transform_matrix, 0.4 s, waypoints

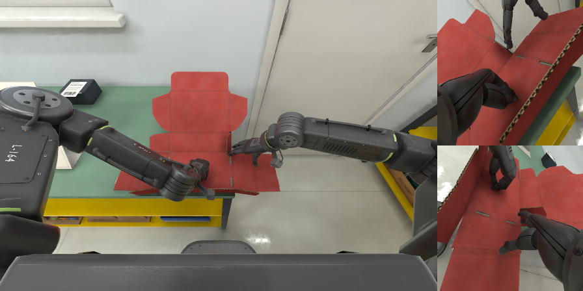R 408 -118 808, -9 -17 -98, 46 87 -19, 81, tips 15 24 105, 23 120 82, 1 121 94, -15 122 81, -32 104 71. L 367 51 773, 1 0 -100, -95 31 -1, 0, tips 12 -42 102, 18 -37 104, 5 -41 104, -10 -42 102, -23 -44 92. Base. Head 0 54. Camera 124 -1 1306, 58 0 -81, 0 -100 0
right matrix: -0.883 0.461 -0.090 0.408 0.470 0.866 -0.172 -0.118 -0.001 -0.194 -0.981 0.808; gripper: 0.081; thumb: 0.015 0.024 0.105; index: 0.023 0.120 0.082; middle: 0.001 0.121 0.094; ring: -0.015 0.122 0.081; little: -0.032 0.104 0.071
left matrix: -0.312 -0.950 0.009 0.367 -0.950 0.312 -0.001 0.051 -0.002 -0.008 -1.000 0.773; gripper: 0.000; thumb: 0.012 -0.042 0.102; index: 0.018 -0.037 0.104; middle: 0.005 -0.041 0.104; ring: -0.010 -0.042 0.102; little: -0.023 -0.044 0.092
base: 0.000 0.000 0.000
head: -0.001 0.949

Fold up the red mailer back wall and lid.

right matrix: -0.952 0.301 -0.058 0.422 0.307 0.937 -0.165 -0.171 0.005 -0.175 -0.985 0.806; index: 0.023 0.120 0.081; middle: 0.002 0.128 0.086; ring: -0.015 0.122 0.082
left matrix: -0.310 -0.951 0.003 0.367 -0.951 0.310 0.001 0.052 -0.002 -0.002 -1.000 0.765; thumb: 0.018 -0.070 0.082; index: 0.016 -0.021 0.094; middle: 0.005 -0.032 0.099
head: -0.003 0.948
